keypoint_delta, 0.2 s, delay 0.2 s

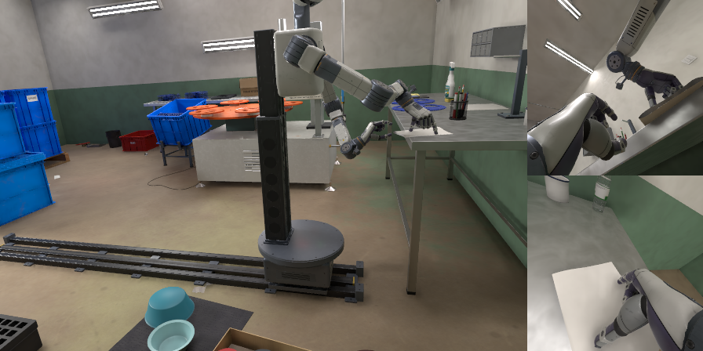R 707 335 1557, 17 97 14, 62 1 -79, 72, tips 16 -12 123, 15 106 123, 6 44 74, -10 40 67, -21 39 60. L 600 345 1689, 99 0 -11, 0 100 0, 23, tips 15 -20 124, 15 -73 125, 6 -44 74, -10 -40 66, -22 -39 59. Base. Camera 1146, -2 30 95, 100 7 0

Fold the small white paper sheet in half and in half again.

R516506507465498498513499539t498499499i500499501m500501501r500500499l500500500 L501500500500496500500505500t500500500i499500500m500500499r500500500l500500499 B500500500
